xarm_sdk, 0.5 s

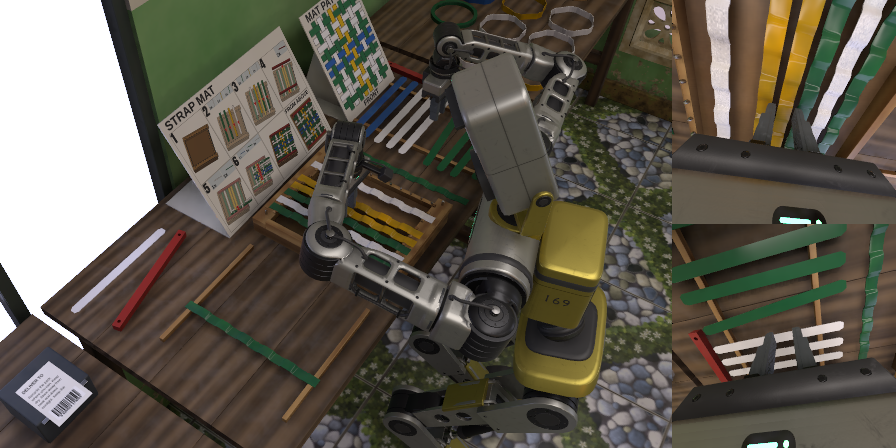R 274 -442 88, 0 0 -100, 26 97 0, 25. L 395 -94 58, 0 0 -100, 26 97 0, 24. Base. Camera 83 900 1206, 21 -62 -76, -95 -32 0
right.set_servo_cartesian([274.3, -442.3, 87.5, 179.9, 0.0, 165.1])
right.set_gripper_position(190)
left.set_servo_cartesian([394.6, -94.4, 57.6, -180.0, 0.0, 165.1])
left.set_gripper_position(188)
base.move(0.0, 0.0, 0.0)

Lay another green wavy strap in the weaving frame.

right.set_servo_cartesian([274.4, -442.0, 87.4, 179.9, 0.0, 165.1])
left.set_servo_cartesian([408.1, -42.7, 92.1, -180.0, 0.1, 165.1])
